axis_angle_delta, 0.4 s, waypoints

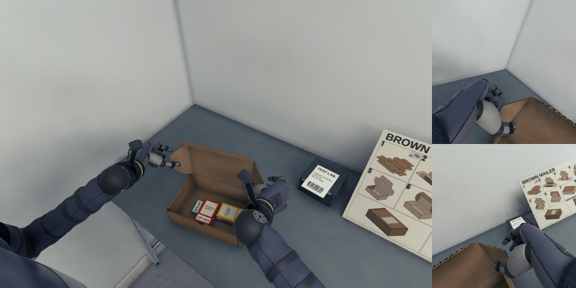R 568 -126 1039, 58 58 -57, 71 -71 0, 24, tips 15 20 125, 15 74 126, 6 43 74, -10 40 66, -22 39 60. L 547 170 1040, 65 -49 -57, -60 -80 0, 37, tips 15 -10 124, 15 -80 125, 6 -44 75, -10 -40 67, -21 -39 59. Base. Camera 114 -277 1655, 61 39 -69, 47 -88 -9

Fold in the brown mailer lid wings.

right position: 0.9 1.0 0.1; rotation: 0.08 -0.98 -0.20 0.1; thumb: 0.0 0.0 0.0; index: 0.0 0.0 0.0; middle: 0.0 0.0 0.1; ring: 0.0 0.0 0.0; little: 0.0 0.0 0.0
left position: 1.0 -0.9 0.0; rotation: 0.38 -0.83 -0.41 0.1; gripper: 1.3; thumb: 0.1 -2.0 -0.2; index: 0.2 2.1 -0.3; middle: 0.0 0.0 -0.3; ring: 0.0 0.0 -0.3; little: 0.0 -0.1 -0.2
base: 0.0 0.0 0.0
